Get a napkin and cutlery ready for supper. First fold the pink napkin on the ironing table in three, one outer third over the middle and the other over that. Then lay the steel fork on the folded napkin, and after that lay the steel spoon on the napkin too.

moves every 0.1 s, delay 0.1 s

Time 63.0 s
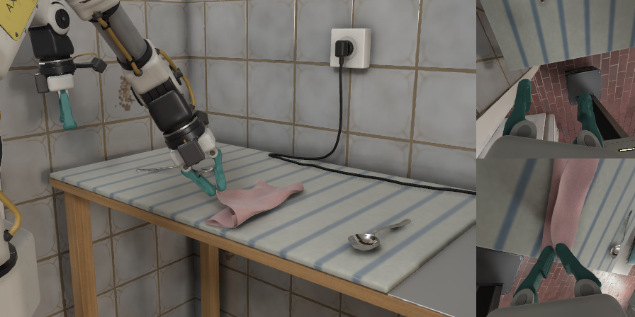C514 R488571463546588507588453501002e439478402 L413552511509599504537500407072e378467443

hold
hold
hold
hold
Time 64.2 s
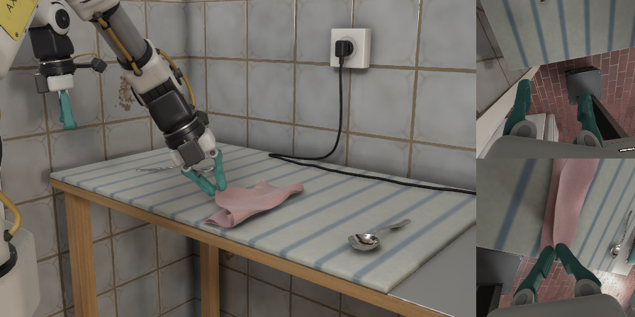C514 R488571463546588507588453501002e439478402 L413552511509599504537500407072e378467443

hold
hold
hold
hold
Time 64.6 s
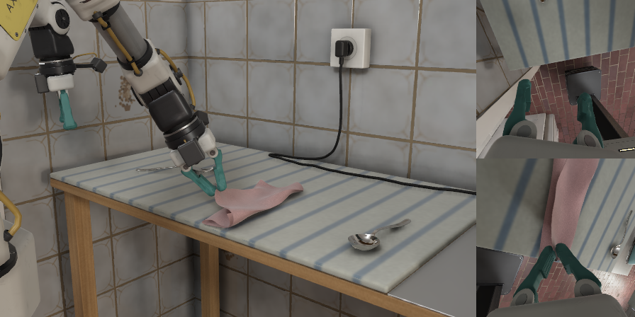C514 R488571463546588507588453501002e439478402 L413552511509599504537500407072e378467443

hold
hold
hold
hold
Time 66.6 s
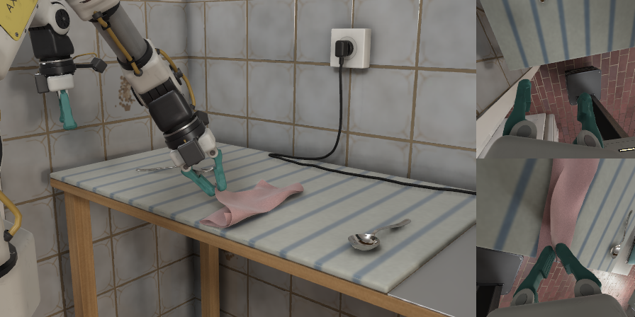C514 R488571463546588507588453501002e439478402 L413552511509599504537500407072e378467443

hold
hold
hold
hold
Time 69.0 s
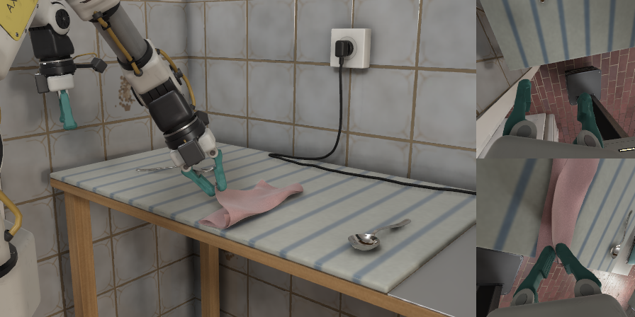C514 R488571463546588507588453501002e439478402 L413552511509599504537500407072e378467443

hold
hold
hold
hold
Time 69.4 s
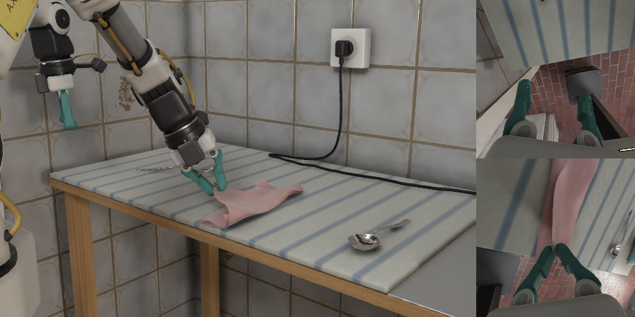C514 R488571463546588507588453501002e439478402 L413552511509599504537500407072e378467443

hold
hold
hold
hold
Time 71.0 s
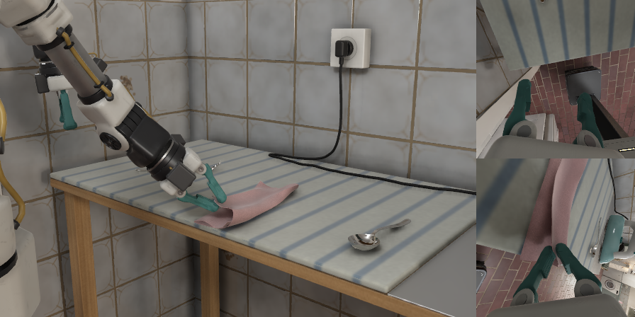C514 R489575457573566516565425514002e421482406 L413552511509599504537500407072e378467444

R503503494503492487515
R502501496502495491500
hold
hold
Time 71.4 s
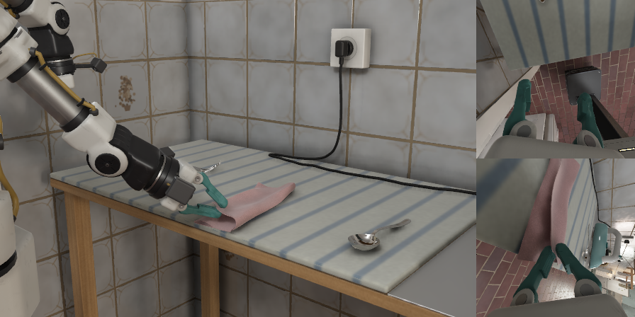C514 R490577456580554524552416516002e406492410 L412552511509599504537500407072e378467444

hold
hold
R498499498
R492494496
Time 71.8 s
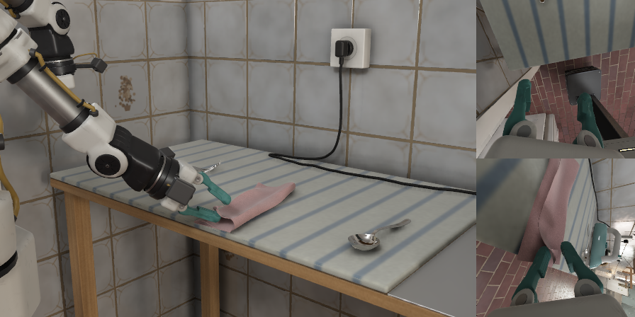C514 R490577456581554524552416516017e405492410 L413552511509599504537500407072e378467444

R485489494
R480486492
R480486492
R487491495500500500500
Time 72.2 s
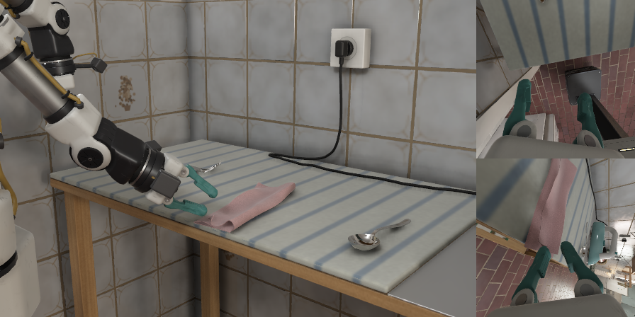C514 R484573454580554524552416516017e404487405 L413552511509599504537500407072e378467443

R495496497
hold
hold
hold
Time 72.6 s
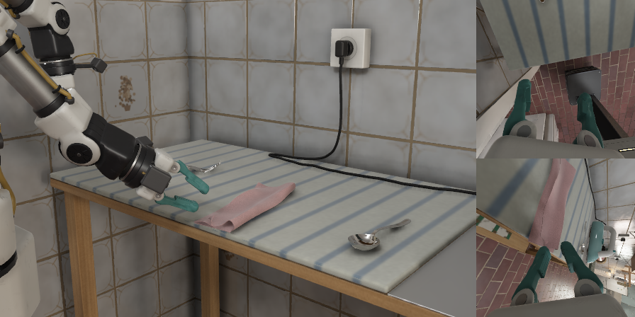C514 R482571453580554524552416516017e404484403 L413552511509599504537500407072e378467444

R499490495503504505500 L509504505501501498464
R498481490506508510500 L519509513502502495500
R506481486508511514500 L528514519502503493500
R516488484507512514500 L533516522503504492500
R525493483507512514500 L537518525503504491500
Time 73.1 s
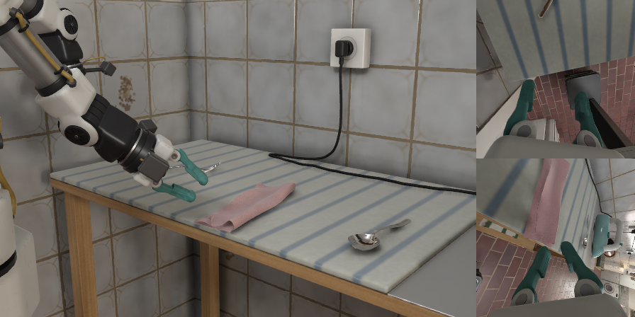C514 R482566450576561521562422506017e411476397 L419555516515599505535500406051e381470449

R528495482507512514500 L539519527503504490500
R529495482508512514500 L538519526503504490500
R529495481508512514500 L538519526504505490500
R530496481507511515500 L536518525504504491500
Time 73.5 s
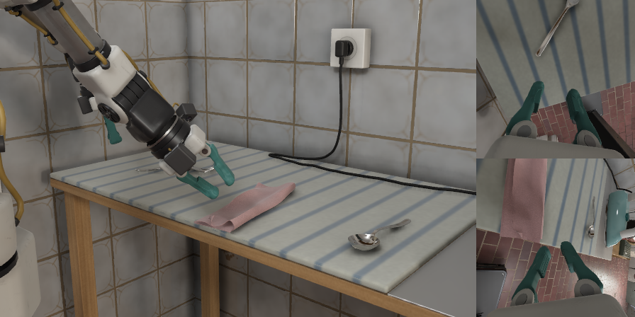C514 R492564444566574516575435487017e423470392 L434563527527596507529499404036e386480460

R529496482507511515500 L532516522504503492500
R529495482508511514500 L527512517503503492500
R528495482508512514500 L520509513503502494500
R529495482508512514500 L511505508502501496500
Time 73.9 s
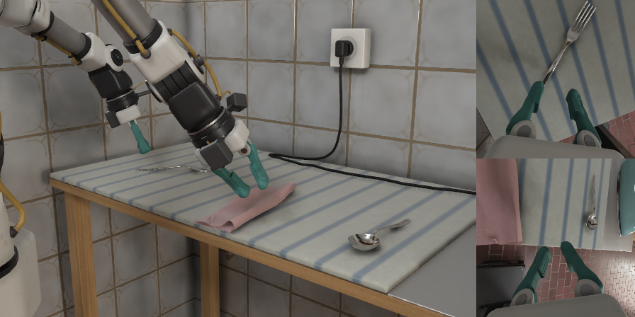C514 R504563437552584515583454469017e437467386 L447570536537593509524499403036e390492468

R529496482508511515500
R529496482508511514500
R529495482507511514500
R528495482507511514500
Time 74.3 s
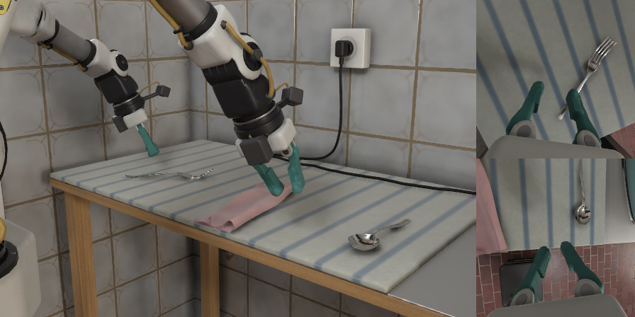C514 R516561430538591517583475451017e448467381 L450572538540591510523500403036e391495470

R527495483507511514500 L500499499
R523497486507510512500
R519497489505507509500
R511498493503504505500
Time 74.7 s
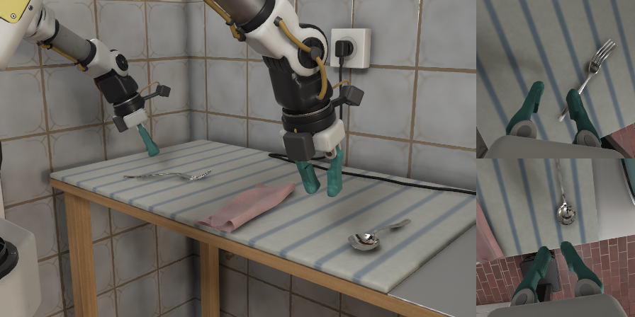C514 R527559424523595521578495437017e457470378 L450571538540591510523500403036e391495470

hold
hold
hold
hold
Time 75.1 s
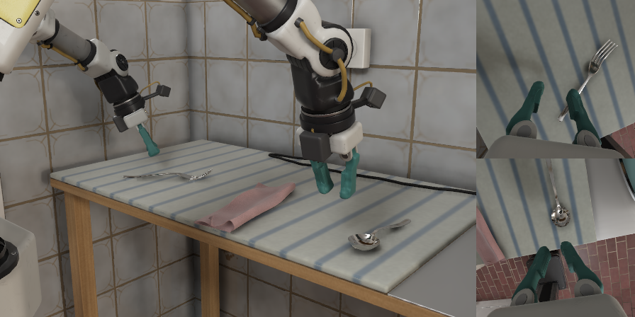C514 R530559422519596523576501435017e460471377 L450571538540591510523500403036e391495470

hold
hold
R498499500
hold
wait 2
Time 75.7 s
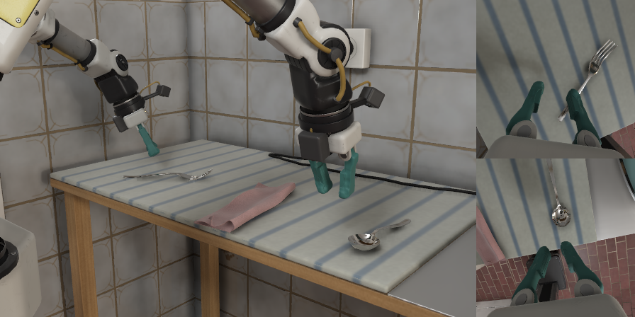C514 R530559423519595523576500435017e460471377 L450571538540591510523500403036e391495470

L505503490500507502492
L511506480500514503500
L514509475499518504500
L514510475499518504500
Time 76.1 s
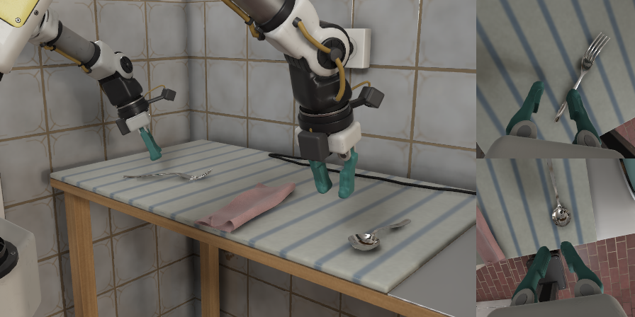C514 R530559423519595523576500435017e460471377 L453573533538592505511501401036e392496470

L511513479499516504500
L508516483500512503500
L504515490500507501500
L501513495
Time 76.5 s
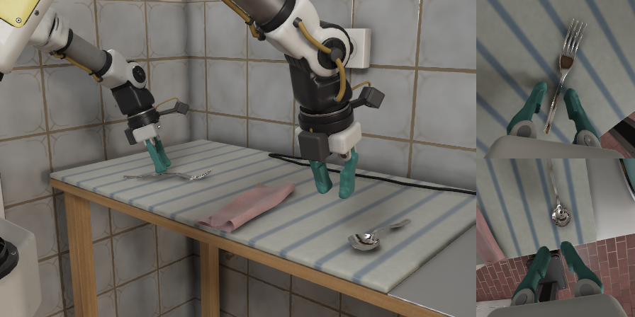C514 R530559423519595523576500435017e460471377 L458579526534594497491500400028e395499470

L499507499
hold
hold
L499500499500499500472
hold
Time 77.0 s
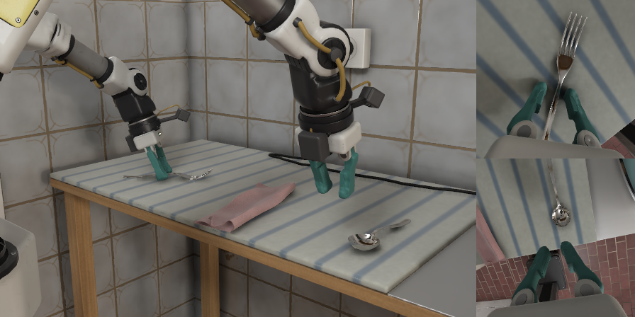C514 R530559422519595523576500435017e460471377 L458582525534594496490500400028e396501470

L499500499500500500500
hold
hold
hold
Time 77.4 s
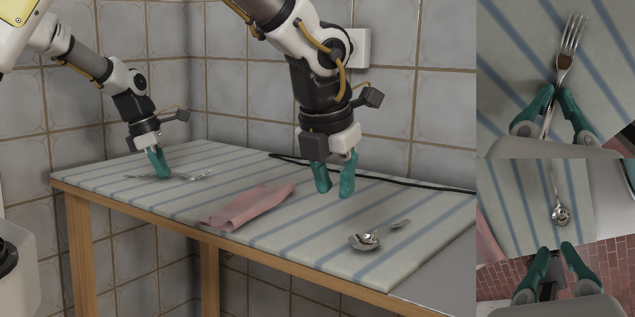C514 R530559423519595523576500435017e460471377 L458582525534594497491500400007e396500470

L500495500
L500489500
L499482499
L499480499
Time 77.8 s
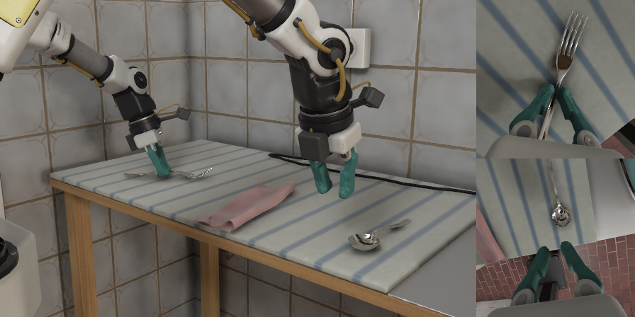C514 R530559423519595523576500435017e460471377 L458581525534594497490500400006e395500470

L499483499
hold
hold
hold
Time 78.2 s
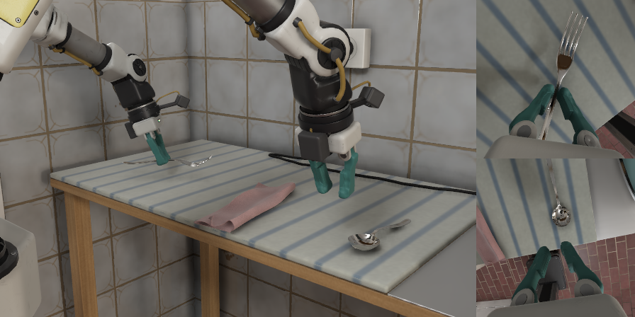C514 R530559422519595523576500435017e460471377 L458575525534594497491500400006e395497469

hold
L499498499
hold
L503495495500496500500
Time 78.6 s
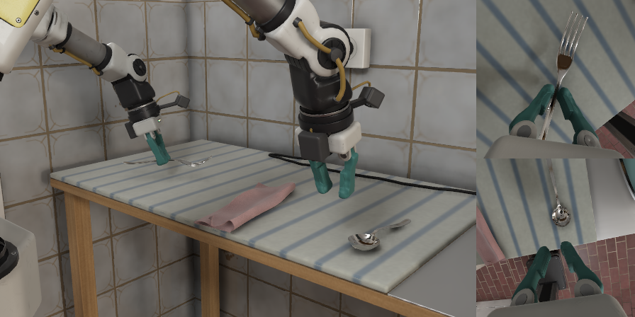C514 R530559423519595523576500435017e460471377 L458575525534594497490500400006e395497469

L510488488500490500500
L517484479500485500500
L522484474500482500500
L524489471500480500500
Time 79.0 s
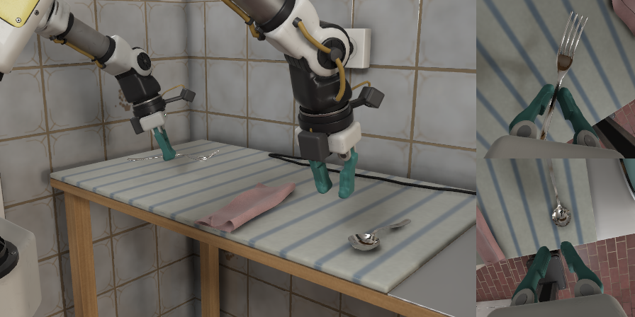C514 R530559423519595523576500435017e460471377 L463570520534594502506500400006e396492465

L526494470500479500500
L526498469500480500500
L526499469500480500500
L526499469500480500500
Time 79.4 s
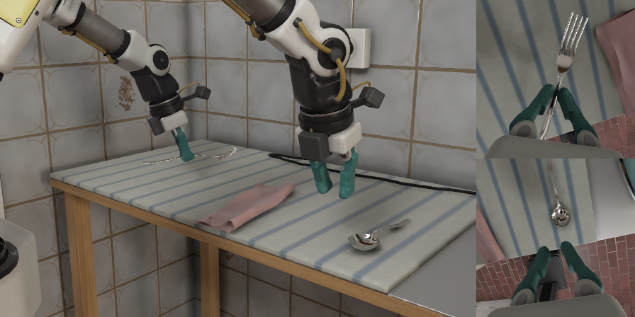C514 R530559422519595523576500435017e460471377 L473569508532594511534500406006e403487455

R499499499 L526498469501480500500
L526499468501480500500
L526499468500480500500
L525499469500480500500
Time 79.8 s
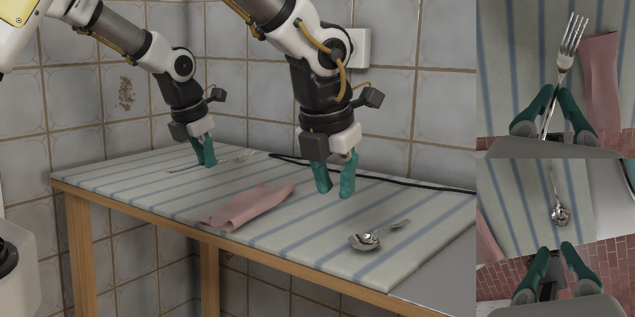C514 R530559422519595523576501435017e460471377 L484569495527594520559500419006e411487443

L526499469500479500500
L524501471500480499500
L522505473501480499500
L517513478501484500500
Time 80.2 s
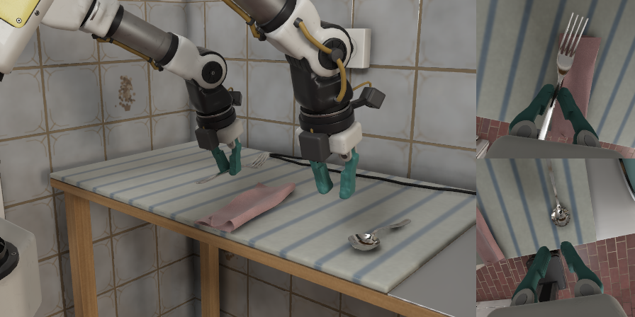C514 R530559422519595523576501435017e460471377 L495569483521594527579500439006e419492433

L512522484500490500500
L506526491
L501522497
L499514499
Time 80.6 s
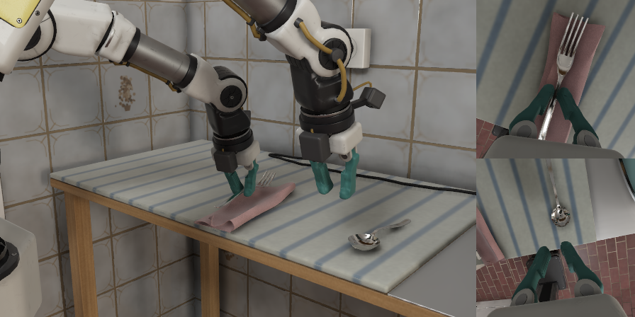C514 R530559422519595523576501435017e460471377 L500578478517594530586501449006e424501429

hold
L499501500500500499510
hold
L498499500
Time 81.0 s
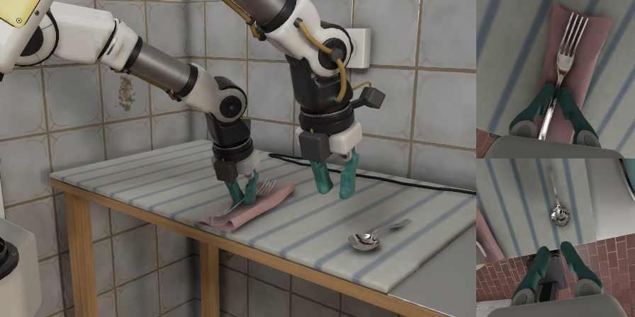C514 R530559422519595523576501435017e460471377 L500581478517594529586500449006e425503429

hold
hold
hold
hold
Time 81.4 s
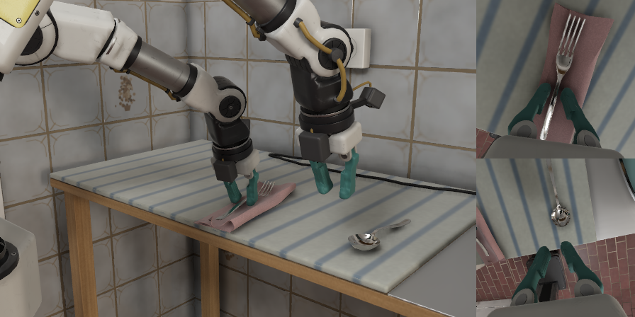C514 R530559422519595523576501435017e460471377 L499581478517594529586500449016e425502429

hold
hold
hold
L497499501
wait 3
R508503504500501500519 L496487496500500501500
R518509509 L492474492499501501500
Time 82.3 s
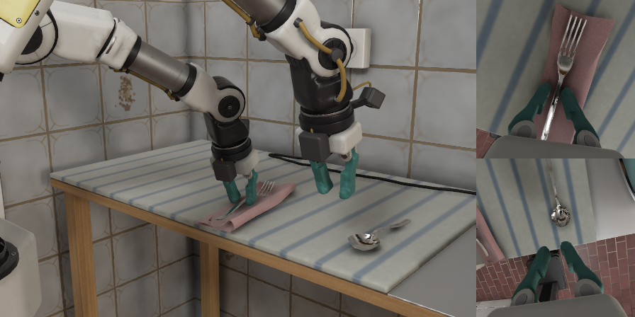C514 R530559422519595523576501435017e460471377 L499581478518594529586500449016e425502429

R523516511500501499500 L484464492498502501500e487472491
R521519510 L474465495497502502500
R516520508500501499500 L461469502497502502500
R511518506 L453476508497502502500
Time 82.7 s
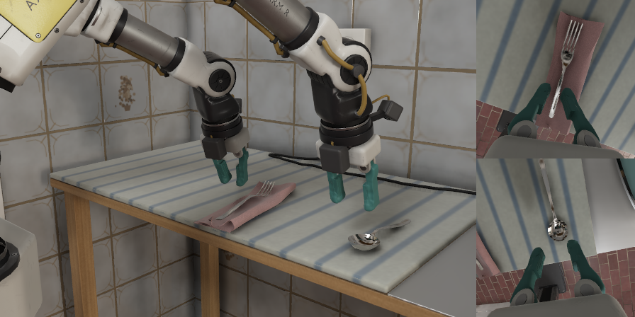C514 R538565426519596522575500434036e467477382 L493569475517595527585500447016e420492426

R505511503 L448481512497502502500
R502503501 L447484513497502503500
L447484513497502503500
L447484513497502503500
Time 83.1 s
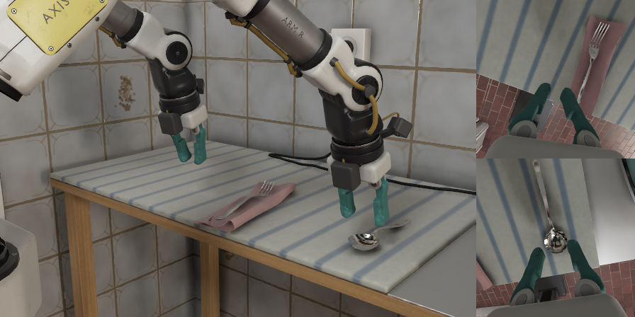C514 R542570428520596522574500433036e471482384 L474561480515596523583500445016e407478427

L449484513497502503500
L451485512497502502500
L455486511497502502500
L462489509
